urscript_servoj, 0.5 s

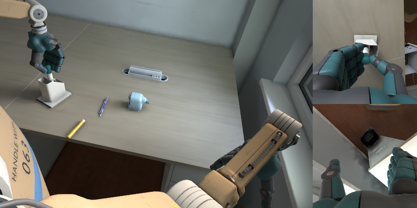R joints 52 13 54 15 -103 -83, 661 -241 942, 0 0 -100, 0 100 0, 156, tips 0 -96 181, 43 93 184, 14 93 184, -14 93 184, -43 93 184. L joints -19 85 88 87 -71 19, 306 674 944, 0 0 -100, -89 -45 0, 14, tips 0 27 180, 43 -13 184, 14 -13 184, -14 -13 184, -43 -13 184. Torso joints 608. Camera 132 -358 1616, 48 56 -67, 82 -57 11
servoj([0.8992, 0.2327, 0.9350, 0.2652, -1.8035, -1.4526]) # right
rq_move(0) # right
set_thumb([0.000, -0.096, 0.181]) # right
set_index([0.043, 0.093, 0.184]) # right
set_middle([0.014, 0.093, 0.184]) # right
set_ring([-0.014, 0.093, 0.184]) # right
set_little([-0.043, 0.093, 0.184]) # right
servoj([-0.3386, 1.4890, 1.5305, 1.5179, -1.2389, 0.3233]) # left
rq_move(232) # left
set_thumb([0.000, 0.027, 0.180]) # left
set_index([0.043, -0.013, 0.184]) # left
set_middle([0.014, -0.013, 0.184]) # left
set_ring([-0.014, -0.013, 0.184]) # left
set_little([-0.043, -0.013, 0.184]) # left
set_torso([0.608])

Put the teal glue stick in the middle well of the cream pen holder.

servoj([-0.3026, 1.4082, 1.5074, 1.4372, -1.2661, 0.3127]) # left
rq_move(255) # left
set_thumb([0.000, 0.015, 0.177]) # left
set_index([0.043, -0.008, 0.182]) # left
set_middle([0.014, -0.009, 0.182]) # left
set_ring([-0.014, -0.009, 0.182]) # left
set_little([-0.043, -0.008, 0.182]) # left
